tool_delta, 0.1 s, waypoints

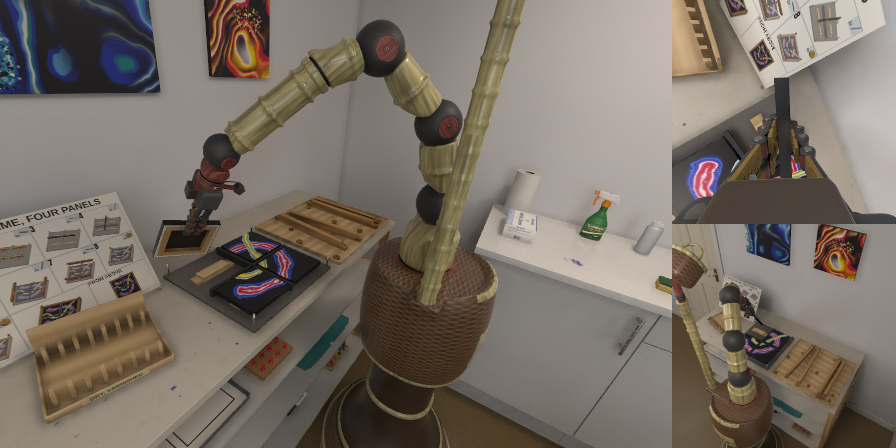R -361 444 796, -43 86 26, -46 -46 76, 17. Base. Camera 1515, 5 45 89, 99 -10 0

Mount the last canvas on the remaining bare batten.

R469515524490503474492 B500500500
